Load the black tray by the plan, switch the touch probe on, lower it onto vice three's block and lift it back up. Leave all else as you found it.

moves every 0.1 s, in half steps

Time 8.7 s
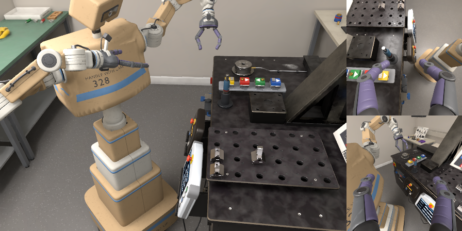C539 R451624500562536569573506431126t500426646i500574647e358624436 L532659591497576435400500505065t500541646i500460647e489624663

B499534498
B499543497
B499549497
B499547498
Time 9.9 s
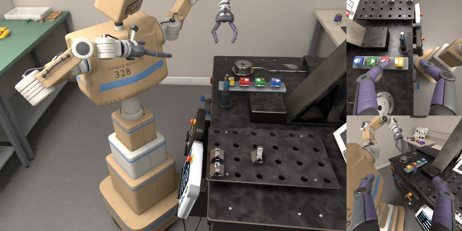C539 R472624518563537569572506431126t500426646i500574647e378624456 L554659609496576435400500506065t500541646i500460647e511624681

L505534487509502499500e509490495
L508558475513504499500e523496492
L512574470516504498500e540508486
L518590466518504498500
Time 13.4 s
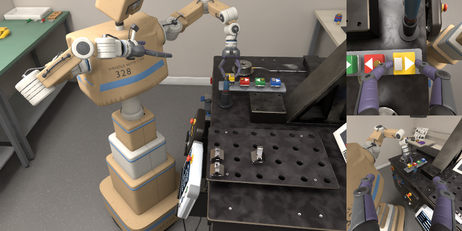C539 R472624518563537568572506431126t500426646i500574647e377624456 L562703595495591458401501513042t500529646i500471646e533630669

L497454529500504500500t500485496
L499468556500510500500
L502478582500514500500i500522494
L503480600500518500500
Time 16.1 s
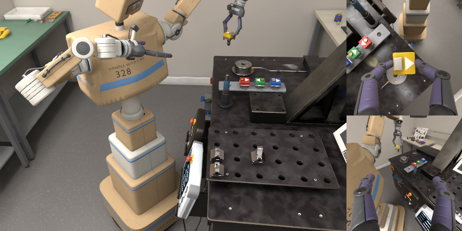C539 R472624518563537568572506431126t500426646i500574647e377624456 L567666647469591472433500574043t500529646i500470647e531592641

B505497498
B510493495
L497494497 B516489492
R496498494 L495494496500500500500 B522486489
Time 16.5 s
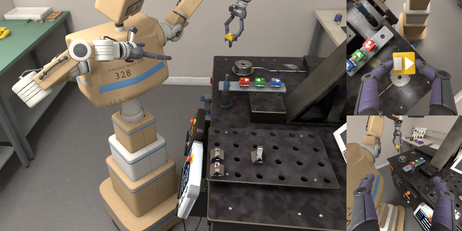C539 R472624514564537568571506430126t500426646i500574647e376624452 L568666641469591472434500575043t500529646i500470647e532592635

L496494499 B528482487
B532479484
B537475482
B540473480
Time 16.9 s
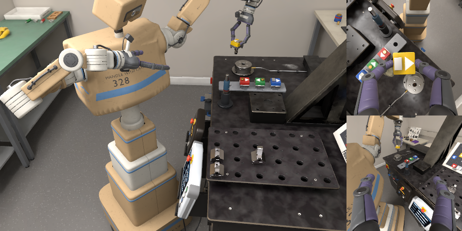C539 R471624493567537564567506426126t500426646i500574647e372624439 L573666616467591474438500578043t500529646i500470647e536592614

B543471479
Lt500486497i500521494 B545469477
B548468476
B549467476
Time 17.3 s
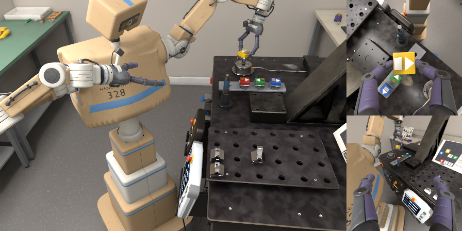C539 R467624471571537560563506422126t500426646i500574647e365624420 L577666587466591476442500582043t500529646i500470647e540592585

B550466475
B551465475
Lt500488497i500519495 B550466475
Li500518495 B549467476
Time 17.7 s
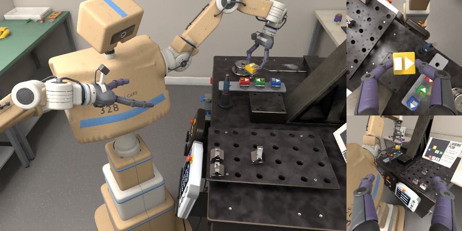C539 R462624443575537555557506418126t500426646i500574647e356624400 L579666552464591478448500586043t500529646i500470647e543592552

B547469477
B544470478
Lt500489497 B541472479
B537476482
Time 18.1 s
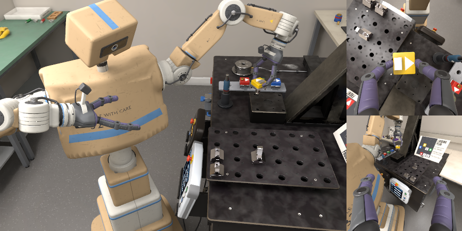C539 R454624416579536550551506414126t500426646i500574647e347624383 L579666516463591481455500589043t500530646i500470647e543592522

B533478484
L499496504 B529480486
B523485489
B518489491
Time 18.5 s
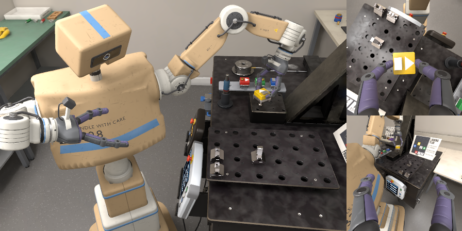C539 R449624402581536547548506412126t500426646i500574647e341624372 L578666497462591482458500591043t500530646i500470647e542592503

B512492494
B506495497
hold
hold
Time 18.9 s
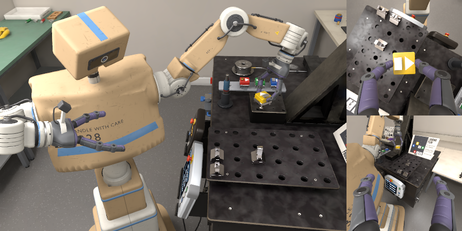C539 R448624400581537546547506412126t500426646i500574647e339624369 L577666493462591483459500591043t500530646i500470647e541592498

hold
hold
hold
hold
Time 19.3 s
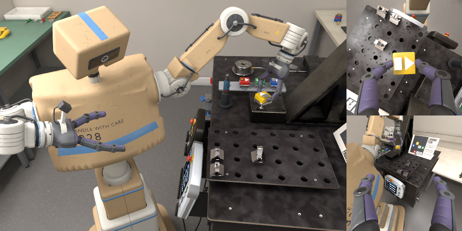C539 R448624399581537546547506412126t500426646i500574647e338624369 L578666493462591483459500591043t500530646i500470647e541592498

hold
hold
hold
hold
L493500497500506500500
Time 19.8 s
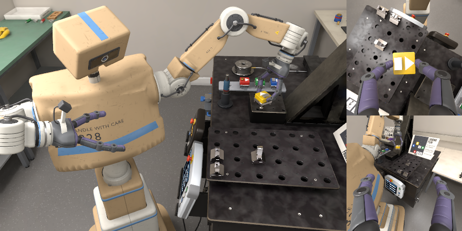C539 R448624400581537546547506412126t500426646i500574647e338624369 L578666494462591482459500591043t500530646i500470647e541592498

L489506496500514500500
L488508491500522500500
L487510489500528500500
L491510484500534500500
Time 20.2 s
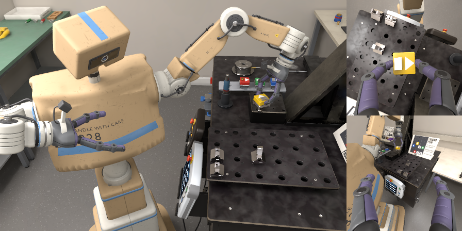C539 R448624400581537546547506412126t500426646i500574647e338624369 L576668492460591487469500595043t500530646i500470647e541592496

L495508481498538499500
L499504480498540499500
L502502479500540500500
L505502476500538500500
